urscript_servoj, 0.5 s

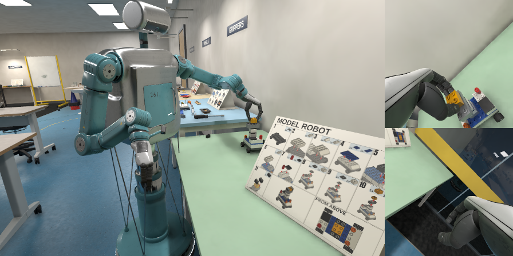R joints -9 12 0 137 -16 -96 45, 345 -328 102, 0 0 -100, 71 -70 0, 15, tips 15 26 124, 15 68 125, 7 44 74. L joints 44 63 -49 122 32 -94 88, 460 363 180, 1 -1 -100, -75 -66 0, 25, tips 15 -27 124, 24 -66 126, 8 -67 125. Torso joints 332. Base. Camera 825 -777 458, -54 80 -27, 84 55 -4
servoj([-0.1603, 0.2180, -0.0028, 2.3906, -0.2789, -1.6775, 0.7900]) # right
rq_move(216) # right
set_thumb([0.015, 0.026, 0.124]) # right
set_index([0.015, 0.068, 0.125]) # right
set_middle([0.007, 0.044, 0.074]) # right
servoj([0.7744, 1.1058, -0.8485, 2.1262, 0.5515, -1.6408, 1.5351]) # left
rq_move(189) # left
set_thumb([0.015, -0.027, 0.124]) # left
set_index([0.024, -0.066, 0.126]) # left
set_middle([0.008, -0.067, 0.125]) # left
set_torso([0.332])
set_base([0.000, 0.000, 0.0000])

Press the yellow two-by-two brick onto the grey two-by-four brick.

servoj([-0.1579, 0.2174, -0.0049, 2.3891, -0.2807, -1.6790, 0.7898]) # right
rq_move(217) # right
servoj([0.7457, 1.0944, -0.8587, 2.1100, 0.5153, -1.6241, 1.5690]) # left
rq_move(228) # left
set_thumb([0.021, -0.067, 0.105]) # left
set_index([0.021, -0.043, 0.117]) # left
set_middle([0.006, -0.047, 0.116]) # left
